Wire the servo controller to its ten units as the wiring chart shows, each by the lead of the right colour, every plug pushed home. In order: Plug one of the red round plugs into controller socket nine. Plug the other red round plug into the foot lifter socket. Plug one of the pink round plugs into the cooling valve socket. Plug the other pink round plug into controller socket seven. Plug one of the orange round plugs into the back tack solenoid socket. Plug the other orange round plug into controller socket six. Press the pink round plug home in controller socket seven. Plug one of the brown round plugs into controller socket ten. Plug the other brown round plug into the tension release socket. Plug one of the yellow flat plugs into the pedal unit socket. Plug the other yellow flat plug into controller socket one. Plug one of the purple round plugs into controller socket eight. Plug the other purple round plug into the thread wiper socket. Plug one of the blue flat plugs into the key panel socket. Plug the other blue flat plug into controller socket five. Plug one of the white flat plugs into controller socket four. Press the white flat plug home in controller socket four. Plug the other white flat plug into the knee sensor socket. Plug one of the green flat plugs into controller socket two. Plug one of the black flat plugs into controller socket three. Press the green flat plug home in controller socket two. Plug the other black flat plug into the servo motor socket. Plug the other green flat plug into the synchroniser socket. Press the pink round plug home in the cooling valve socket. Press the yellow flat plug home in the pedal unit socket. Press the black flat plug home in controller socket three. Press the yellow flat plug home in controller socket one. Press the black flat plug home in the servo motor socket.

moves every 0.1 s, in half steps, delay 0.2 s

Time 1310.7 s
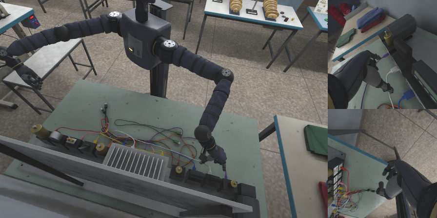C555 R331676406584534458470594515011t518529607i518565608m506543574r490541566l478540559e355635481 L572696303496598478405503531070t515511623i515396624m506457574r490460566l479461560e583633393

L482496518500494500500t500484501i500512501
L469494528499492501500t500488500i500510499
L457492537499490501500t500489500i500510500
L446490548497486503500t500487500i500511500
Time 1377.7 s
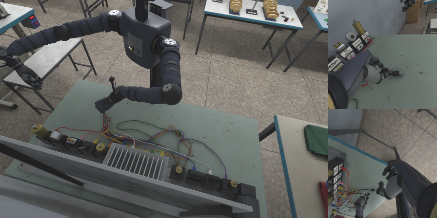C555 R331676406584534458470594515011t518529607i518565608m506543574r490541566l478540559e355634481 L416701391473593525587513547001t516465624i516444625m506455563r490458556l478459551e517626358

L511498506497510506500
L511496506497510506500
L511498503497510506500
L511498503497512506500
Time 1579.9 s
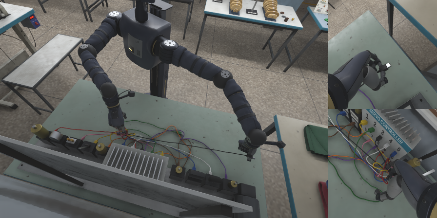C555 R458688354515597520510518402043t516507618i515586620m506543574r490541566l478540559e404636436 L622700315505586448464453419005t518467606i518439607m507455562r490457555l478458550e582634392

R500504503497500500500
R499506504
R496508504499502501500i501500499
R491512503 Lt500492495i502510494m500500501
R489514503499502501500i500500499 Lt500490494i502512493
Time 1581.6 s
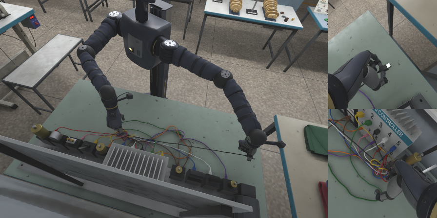C555 R454693355514597518508517402046t516506620i514589622m506543574r490541566l478540559e400639437 L623700315505586448464453419005t518467607i518440608m507455563r490457555l478458550e582634392

R499502504t500488500i501509499 Lt501485492i503516491m500500499
R500502503i501506498 Lt500490495i502511494
R500500500
R499498499i501502499 Lt501491495
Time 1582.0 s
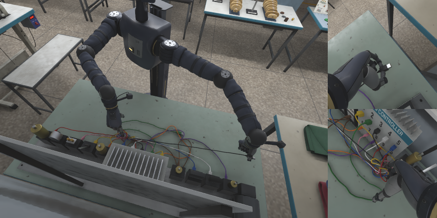C555 R454694355514597518508517402070t515488623i515603624m506543574r490541566l478540559e400639438 L623700315505585448464453419005t517467607i519440609m507455562r490457555l478458550e582634392

R497494497i501500500
R497490497i501498501
R500488500i500496501
R501486501i500496501
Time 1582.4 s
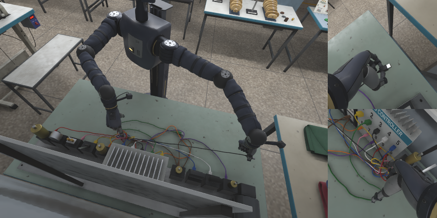C555 R454693355514597518508517402070t515488623i516603624m506543574r490541566l478540559e400638438 L623700315505586448464453419005t517467607i518440609m507455562r490457555l478458550e582634392

R501486501i499496501
R499488501i499500501
R497490503i499505499
R497488503i500506499
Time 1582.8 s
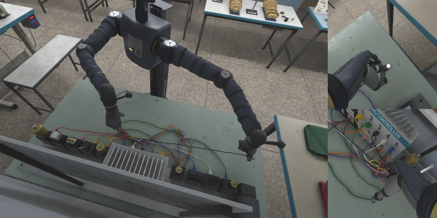C555 R454690355514597518508517402068t515488623i516600625m506543574r490541566l478540559e400637438 L623700315505586448464453419005t517468607i518440609m507455562r490457555l478458550e582634392

R497488503i500504499
R499490501
hold
hold
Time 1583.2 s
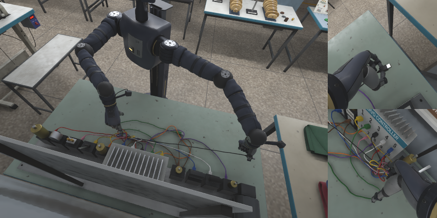C555 R453688356514597518508517402071t515488623i515605624m506543574r490541566l478540559e399636438 L623700315505585448464453419005t517468607i518440609m507455562r490457555l478458550e582634392

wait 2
R500488503 L500498500501502499500
R497472506 L501500499503504497500
R493454510500502500500 L500500497503508497500
R490446513501504499500 L499500496503512497500
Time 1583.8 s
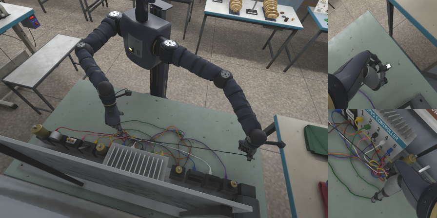C555 R453686356514597518508517402071t515488623i515604624m506543574r490541566l478540559e398634438 L623700315505586449463454419005t517468607i518440609m507455562r490457555l478458550e582634392

R487450518507512493500 L499500496504514496500
R483462523510522487500 L500502494506516494500
R483478523513526485500e474476514 L497502494507516493500
R481490521513528485500 L496500493509516494500
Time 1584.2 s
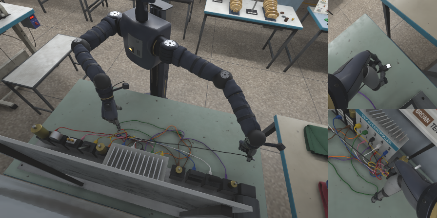C555 R451676359519596520502520402071t515488623i515604624m506543574r490541566l478540559e394629440 L623700314503587451455457422005t517468607i518440609m507455562r490457555l478458550e581633391

R483496520514528486500 L496500493507516496500
R484500518514528486500 L497502494506516494500
R483502517513528485500 L497502494506516494500
R483502517513528485500 L497500494506516494500
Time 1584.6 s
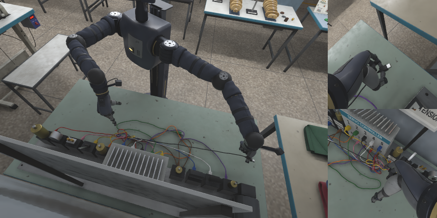C555 R448673363534591523485529406071t515488623i515604624m506543574r490541566l478540559e389627443 L622701312501590456444464426005t517468607i518440609m507455562r490457555l478458550e580633389

R484502518514528486500 L496500493506518494500
R487502518514528486500 L496500493504518496500
R486502517511528486500 L499502493504516496500
R484504518511526486500 L500502494506516494500
